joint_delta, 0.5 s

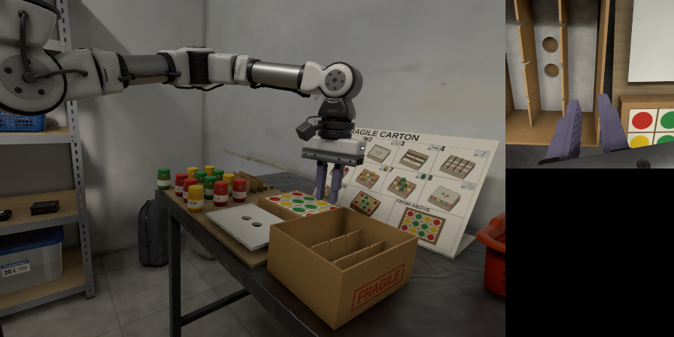R joints -22 103 97 95 78 82 95, 724 -233 139, 0 0 -100, -23 97 0, 18. Torso joints 599. Base. Camera 300 -547 302, 58 79 -22, 81 -58 6

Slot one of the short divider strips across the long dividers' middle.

R363507513517497482426500 T501 B500500500
